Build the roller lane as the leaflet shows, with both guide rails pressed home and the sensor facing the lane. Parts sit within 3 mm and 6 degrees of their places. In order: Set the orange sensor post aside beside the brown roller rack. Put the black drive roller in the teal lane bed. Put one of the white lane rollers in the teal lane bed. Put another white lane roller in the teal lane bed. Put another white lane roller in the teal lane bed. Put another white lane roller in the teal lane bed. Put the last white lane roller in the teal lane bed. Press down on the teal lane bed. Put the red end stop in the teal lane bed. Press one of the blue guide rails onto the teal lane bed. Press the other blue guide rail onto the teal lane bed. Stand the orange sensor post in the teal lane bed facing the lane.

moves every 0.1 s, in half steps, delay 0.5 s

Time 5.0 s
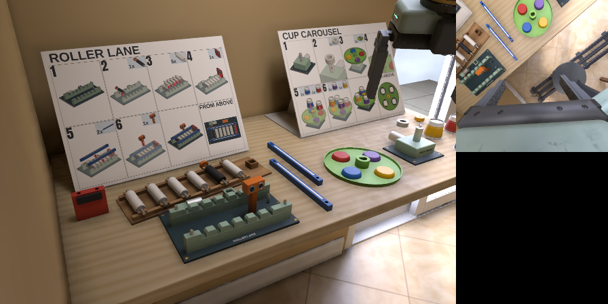C529 R566549376503597522599500486110e636449328

hold
B500503500
B500511500
B500523500
B500535500
B500544500
B500552500
B500558500
B500562500
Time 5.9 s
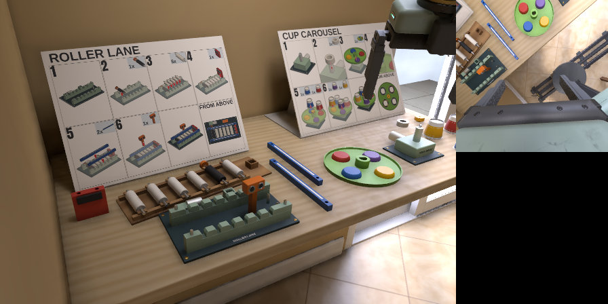C529 R565549376503597522599500486110e635449327

B500564500
B500564500
B500562500
B500558500
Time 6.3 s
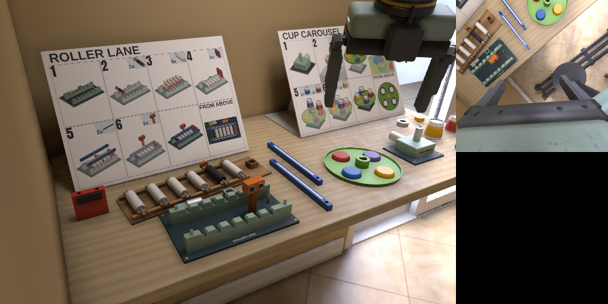C529 R545549366503597522599500486110e618449319

B500552500
B500545500
B500535500
B500525500
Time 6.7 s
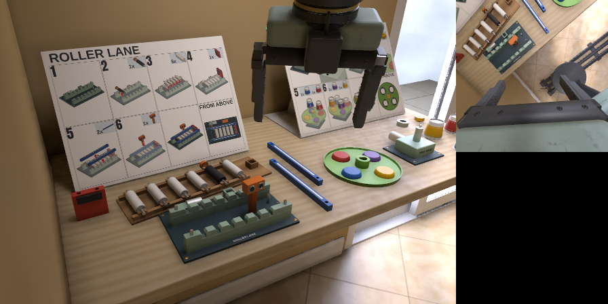C529 R523549355503597523599500486110e593449307

B500513500
hold
hold
hold
